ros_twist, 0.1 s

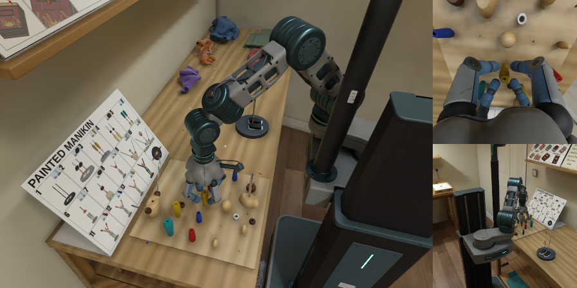R -182 483 67, 0 0 -100, -78 63 0, 38, tips 0 -28 158, 29 0 157, 0 28 158, -29 0 157. Base. Camera -670 307 758, 70 20 -68, 28 -96 0

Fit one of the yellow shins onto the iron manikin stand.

twist: {linear: {x: 0.000, y: 0.000, z: 0.000}, angular: {x: 0.00, y: 0.00, z: 0.00}}
gripper: {position: 0.036}
thumb: {thumb_x: 0.000, thumb_y: 0.030, thumb_z: 0.000}
index: {index_x: -0.024, index_y: 0.000, index_z: 0.000}
middle: {middle_x: 0.000, middle_y: -0.029, middle_z: 0.000}
ring: {ring_x: 0.027, ring_y: 0.000, ring_z: -0.003}
cmd_vel: {linear: {x: 0.000, y: 0.000}, angular: {z: 0.00}}
